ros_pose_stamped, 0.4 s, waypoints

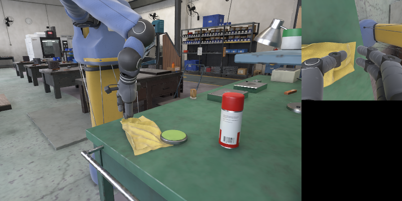R 778 -402 914, -49 20 -85, -79 32 53, 21, tips 0 -22 176, 15 21 178, -15 21 178. Camera 1412 -821 1175, -72 64 -28, 67 74 -3
pose: {position: {x: 0.7782, y: -0.4017, z: 0.9144}, orientation: {x: 0.534, y: -0.800, z: -0.228, w: 0.152}}
gripper: {position: 0.0207}
thumb: {thumb_x: 0.0000, thumb_y: -0.0224, thumb_z: 0.1762}
index: {index_x: 0.0152, index_y: 0.0209, index_z: 0.1778}
middle: {middle_x: -0.0152, middle_y: 0.0206, middle_z: 0.1777}

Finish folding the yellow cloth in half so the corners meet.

pose: {position: {x: 0.7843, y: -0.4037, z: 0.9283}, orientation: {x: 0.552, y: -0.821, z: -0.124, w: 0.079}}
thumb: {thumb_x: 0.0000, thumb_y: -0.0231, thumb_z: 0.1763}
index: {index_x: 0.0152, index_y: 0.0212, index_z: 0.1778}
middle: {middle_x: -0.0152, middle_y: 0.0209, middle_z: 0.1779}
